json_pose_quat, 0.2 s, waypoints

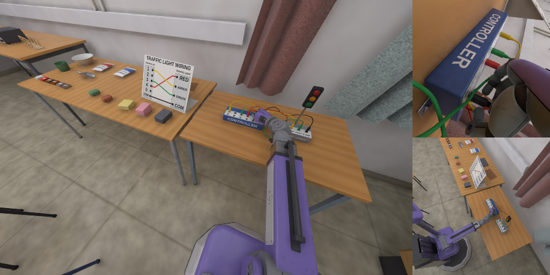R 763 143 66, 92 -12 -38, 12 99 -2, 8, tips 17 29 104, 18 67 105, 7 36 86, -9 32 79, -18 32 70. Base. Head 23 49. Camera 28 202 610, 61 26 -75, 39 -92 0
{"arm": {"position": [0.763, 0.143, 0.066], "rotation": [0.555, 0.041, 0.830, -0.042], "gripper": 0.008, "thumb": [0.017, 0.029, 0.104], "index": [0.018, 0.067, 0.105], "middle": [0.007, 0.036, 0.086], "ring": [-0.009, 0.032, 0.079], "little": [-0.018, 0.032, 0.070]}, "base": [0.000, 0.000, 0.000], "head": [0.401, 0.849]}

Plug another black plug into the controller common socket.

{"arm": {"gripper": 0.003, "thumb": [0.017, 0.034, 0.104], "index": [0.019, 0.062, 0.104], "ring": [-0.009, 0.031, 0.078], "little": [-0.018, 0.032, 0.071]}, "head": [0.399, 0.849]}
